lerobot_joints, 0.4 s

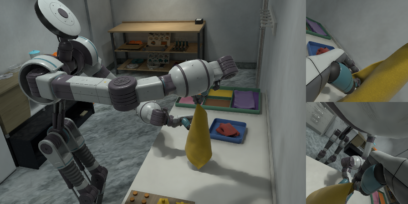R joints 107 21 -86 51 -46 111 59, 765 -77 397, -6 27 -96, -92 35 15, 0, tips 19 48 153, 30 59 154, 7 60 154. L joints 47 22 -55 104 -27 -63 144, 783 -36 189, 74 -59 -33, -63 -78 -2, 0, tips 21 -53 150, 30 -71 154, 6 -67 152. Torso joints 530. Base. Camera 842 -1306 1024, -21 87 -45, 98 20 -7
{"right_j1.pos": 107.1, "right_j2.pos": 20.8, "right_j3.pos": -85.5, "right_j4.pos": 51.1, "right_j5.pos": -45.8, "right_j6.pos": 111.2, "right_j7.pos": 58.7, "right_grip.pos": 0, "right_thumb_x.pos": 18.8, "right_thumb_y.pos": 47.7, "right_thumb_z.pos": 153.0, "right_index_x.pos": 30.0, "right_index_y.pos": 59.3, "right_index_z.pos": 153.8, "right_middle_x.pos": 6.7, "right_middle_y.pos": 59.8, "right_middle_z.pos": 154.4, "left_j1.pos": 46.9, "left_j2.pos": 22.4, "left_j3.pos": -54.8, "left_j4.pos": 104.0, "left_j5.pos": -27.2, "left_j6.pos": -63.4, "left_j7.pos": 144.3, "left_grip.pos": 0, "left_thumb_x.pos": 21.3, "left_thumb_y.pos": -53.4, "left_thumb_z.pos": 150.0, "left_index_x.pos": 29.9, "left_index_y.pos": -70.8, "left_index_z.pos": 153.7, "left_middle_x.pos": 5.6, "left_middle_y.pos": -66.8, "left_middle_z.pos": 151.8, "t1.pos": 530.2, "forward.pos": 0.0, "left.pos": 0.0, "turn_left.pos": 0.0}

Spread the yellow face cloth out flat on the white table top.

{"right_j1.pos": 107.8, "right_j2.pos": 21.5, "right_j3.pos": -86.1, "right_j4.pos": 53.7, "right_j5.pos": -50.1, "right_j6.pos": 112.5, "right_j7.pos": 44.5, "right_grip.pos": 0, "right_thumb_x.pos": 25.5, "right_thumb_y.pos": 80.2, "right_thumb_z.pos": 139.2, "right_index_x.pos": 28.2, "right_index_y.pos": 39.2, "right_index_z.pos": 144.4, "right_middle_x.pos": 6.9, "right_middle_y.pos": 49.5, "right_middle_z.pos": 148.7, "left_j1.pos": 48.1, "left_j2.pos": 24.0, "left_j3.pos": -55.6, "left_j4.pos": 104.3, "left_j5.pos": -25.3, "left_j6.pos": -62.1, "left_j7.pos": 141.2, "left_grip.pos": 0, "left_thumb_x.pos": 24.8, "left_thumb_y.pos": -74.4, "left_thumb_z.pos": 140.8, "left_index_x.pos": 29.1, "left_index_y.pos": -51.8, "left_index_z.pos": 145.7, "left_middle_x.pos": 6.1, "left_middle_y.pos": -62.0, "left_middle_z.pos": 149.6, "t1.pos": 530.8, "forward.pos": 0.1, "left.pos": -0.2, "turn_left.pos": 0.0}
